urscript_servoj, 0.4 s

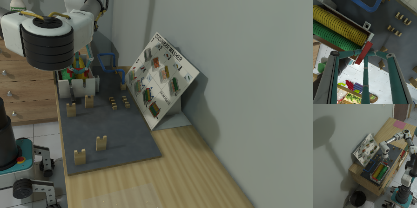R joints 85 57 -83 123 -90 90 -22, 383 -152 146, 0 7 -100, -4 -100 -7, 11, tips 0 -18 199, 5 8 197, -5 8 197. Torso joints 369. Base. Camera 245 -1051 635, 42 71 -57, 90 -41 16
servoj([1.4878, 0.9893, -1.4434, 2.1426, -1.5784, 1.5676, -0.3781])
rq_move(238)
set_thumb([0.000, -0.018, 0.199])
set_index([0.005, 0.008, 0.197])
set_middle([-0.005, 0.008, 0.197])
set_torso([0.369])
set_base([0.000, 0.000, 0.0000])

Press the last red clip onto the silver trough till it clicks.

servoj([1.4844, 0.9847, -1.4414, 2.1511, -1.5752, 1.5645, -0.3772])
rq_move(255)
set_thumb([0.000, -0.001, 0.194])
set_index([-0.006, -0.003, 0.191])
set_middle([0.005, -0.004, 0.191])
set_base([0.000, 0.000, 0.0001])
